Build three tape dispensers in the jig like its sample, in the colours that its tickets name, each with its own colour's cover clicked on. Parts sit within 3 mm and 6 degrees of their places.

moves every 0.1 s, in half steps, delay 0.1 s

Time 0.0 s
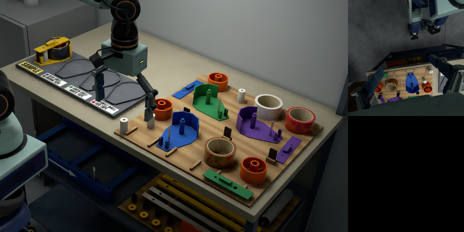C535 R479677511501600500415501552138e397577502

hold
B501498499
B503494498
B506488496
B510482493
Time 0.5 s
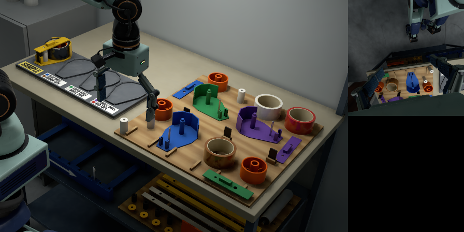C535 R481677510501600500415501553138e398577502

B513476491
B515472489
B516469488
B518466487
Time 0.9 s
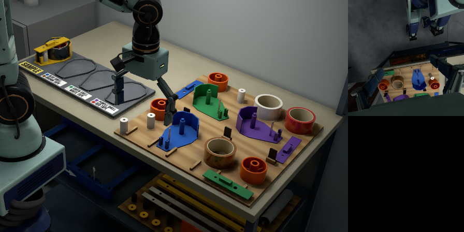C535 R494677507501600500417501555138e409577501

B518465487
B518464487
B518465487
B517467487
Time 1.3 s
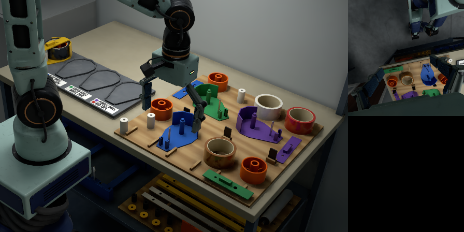C535 R511677502501600500419501558138e426577499

B516470488
B514475490
B511479492
B508484494
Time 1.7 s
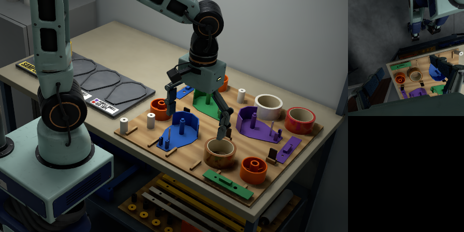C535 R525677497501600500421500561138e441577497

B505490497
hold
hold
hold
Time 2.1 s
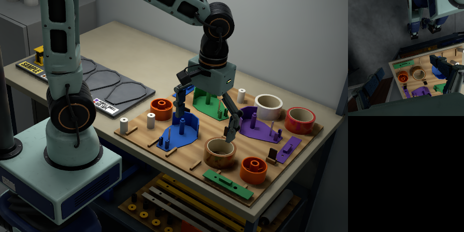C535 R529677495500600500421500562138e447577496

hold
hold
R507504510500498500497
R515508525500496500487
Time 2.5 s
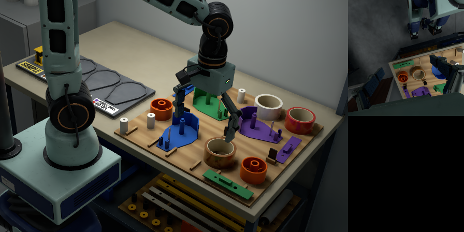C535 R529677495501600500421501562138e446577496

R528516548500494500500
R540524570500492500481
R551530585500488500500
R558534594500488500482
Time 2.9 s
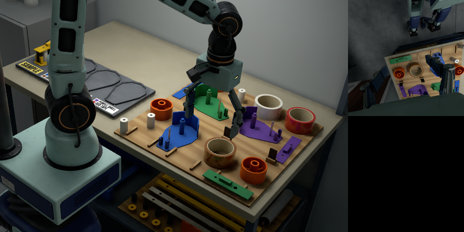C535 R537681507500600500418500557115e454577499

R559534598502488499500
R559534600502486499482
R559534600501486498500
R559534600501488498481
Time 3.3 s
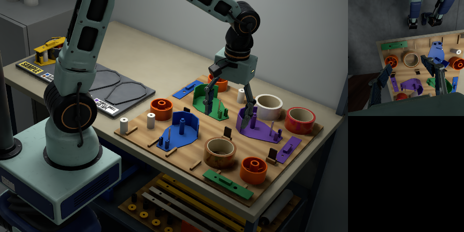C535 R550688528499600499413500549091e471580508

R559534600502486499500
R561534597502486499481
R561534599501488498500
R559534600501488498481
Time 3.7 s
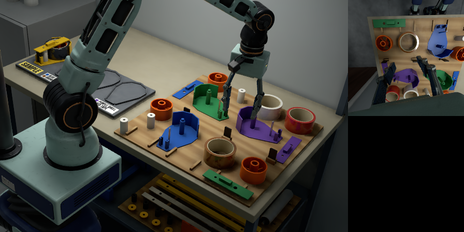C535 R563696550499600499408499540066e487589520

R559536598501486498500
R558538594501486498485
R553540585504488499500
R545538572504490499495
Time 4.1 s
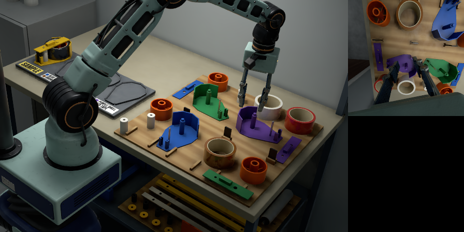C535 R575704571499600499405499531044e501602532

R532534547501494498500
R517526524
R507512509
hold
